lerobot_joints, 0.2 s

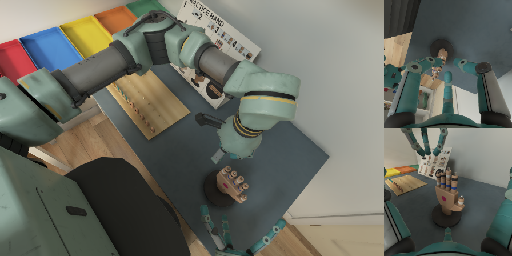R joints -26 41 -10 141 49 -13 109, 357 -146 164, 76 65 0, 56 -66 -50, 142, tips 0 -109 127, 96 55 129, -96 55 129. L joints 90 11 -76 104 -133 130 108, 418 -17 241, 0 0 -100, 49 87 0, 27, tips 0 21 147, 19 -11 146, -19 -10 147. Torso joints 358. Base. Camera 199 -54 690, 38 29 -88, 75 -65 11
{"right_j1.pos": -26.3, "right_j2.pos": 41.4, "right_j3.pos": -10.2, "right_j4.pos": 141.1, "right_j5.pos": 48.6, "right_j6.pos": -12.6, "right_j7.pos": 108.7, "right_grip.pos": 100, "right_thumb_x.pos": 0.0, "right_thumb_y.pos": -109.1, "right_thumb_z.pos": 127.4, "right_index_x.pos": 95.6, "right_index_y.pos": 55.3, "right_index_z.pos": 128.6, "right_middle_x.pos": -95.6, "right_middle_y.pos": 55.3, "right_middle_z.pos": 128.6, "left_j1.pos": 90.4, "left_j2.pos": 10.7, "left_j3.pos": -75.9, "left_j4.pos": 104.4, "left_j5.pos": -133.3, "left_j6.pos": 130.2, "left_j7.pos": 108.0, "left_grip.pos": 19, "left_thumb_x.pos": 0.0, "left_thumb_y.pos": 21.3, "left_thumb_z.pos": 146.6, "left_index_x.pos": 18.5, "left_index_y.pos": -10.6, "left_index_z.pos": 146.3, "left_middle_x.pos": -18.8, "left_middle_y.pos": -10.4, "left_middle_z.pos": 146.9, "t1.pos": 357.6, "forward.pos": 0.0, "left.pos": 0.0, "turn_left.pos": 0.0}

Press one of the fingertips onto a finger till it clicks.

{"right_j1.pos": -26.4, "right_j2.pos": 41.5, "right_j3.pos": -10.1, "right_j4.pos": 141.1, "right_j5.pos": 48.6, "right_j6.pos": -12.4, "right_j7.pos": 108.7, "right_grip.pos": 100, "right_thumb_x.pos": 0.0, "right_thumb_y.pos": -109.2, "right_thumb_z.pos": 127.3, "right_index_x.pos": 95.3, "right_index_y.pos": 55.0, "right_index_z.pos": 128.9, "right_middle_x.pos": -95.3, "right_middle_y.pos": 55.0, "right_middle_z.pos": 128.9, "left_j1.pos": 88.8, "left_j2.pos": 19.6, "left_j3.pos": -75.8, "left_j4.pos": 112.4, "left_j5.pos": -132.6, "left_j6.pos": 129.8, "left_j7.pos": 107.6, "left_grip.pos": 19, "left_thumb_x.pos": 0.0, "left_thumb_y.pos": 21.4, "left_thumb_z.pos": 146.6, "left_index_x.pos": 18.7, "left_index_y.pos": -10.5, "left_index_z.pos": 146.2, "left_middle_x.pos": -18.9, "left_middle_y.pos": -10.4, "left_middle_z.pos": 146.8, "t1.pos": 357.6, "forward.pos": -0.1, "left.pos": 0.1, "turn_left.pos": 0.0}
